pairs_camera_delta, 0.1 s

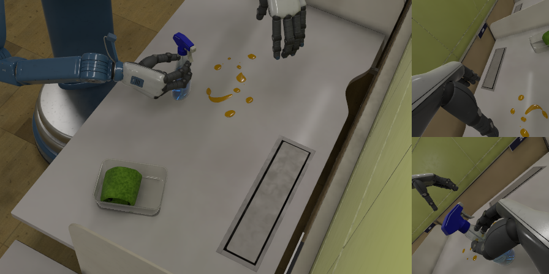R -79 -235 1797, 71 -39 59, 66 67 -35, 29, tips 22 39 176, 34 87 178, 8 93 178, -14 57 86, -30 57 77. L 191 -308 1677, -7 57 82, -30 -79 53, 136, tips 21 15 175, 30 -148 177, 6 -149 178, -18 -150 173, -40 -147 146. Camera 1493, 7 -57 -82

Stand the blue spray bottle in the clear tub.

R: position x=+0 y=-5 z=-9 grip=-15 thumb thumb_x=+3 thumb_y=+31 thumb_z=-10 index index_x=-3 index_y=-14 index_z=-4 middle middle_x=-1 middle_y=-16 middle_z=-7 ring ring_x=+0 ring_y=+1 ring_z=-3 little little_x=+0 little_y=+1 little_z=-2 | L: position x=+0 y=+0 z=+0 rotation rx=+0.0 ry=+0.0 rz=+0.0
